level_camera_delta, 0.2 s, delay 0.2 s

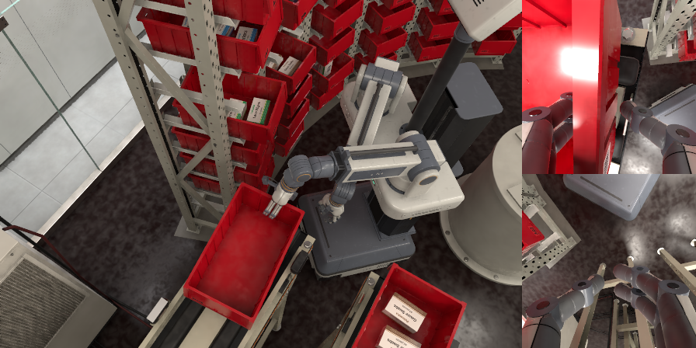R 260 1590 671, -13 99 1, 67 10 -73, 10, tips 0 -14 145, 12 13 146, -12 13 146. L 36 1345 594, -33 94 -11, 40 25 88, 24, tips 0 21 145, 12 -21 146, -12 -21 146. Camera 2442, 0 88 48, 100 0 0

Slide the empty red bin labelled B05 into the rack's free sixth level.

R500500500500500500501t500500500i500500500m500500500 L500500500500500500488t500494500i500506500m500506500
